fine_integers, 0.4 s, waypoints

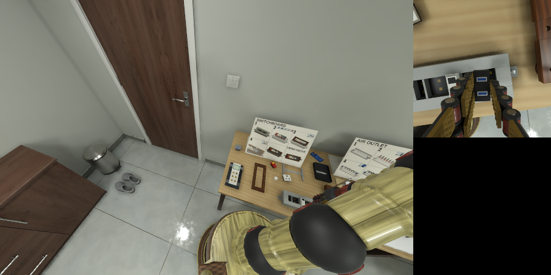R 192 -489 892, 11 -6 -99, -54 -84 -1, 22. Base. Camera 49 176 1742, 63 -7 -77, -12 -99 0
19237,-48943,89218,29814,-8745,1856,2172,0,0,0

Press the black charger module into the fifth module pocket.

17836,-50281,86739,30276,-7003,1850,1120,-2,-5,-3
